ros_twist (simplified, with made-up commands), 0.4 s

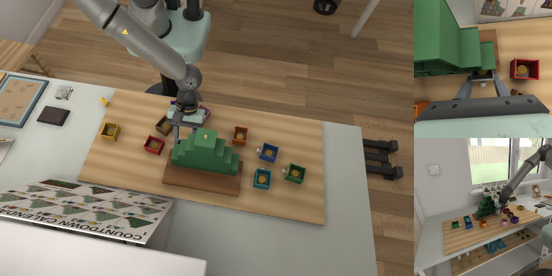R 496 238 55, 47 0 -88, 0 -100 0, 47. Base. Camera 855 366 819, -45 -7 -89, -18 98 2

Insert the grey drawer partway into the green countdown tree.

twist: {linear: {x: 0.001, y: 0.001, z: 0.000}, angular: {x: 0.00, y: 0.00, z: 0.00}}
gripper: {position: 0.062}
cmd_vel: {linear: {x: 0.000, y: 0.000}, angular: {z: 0.000}}
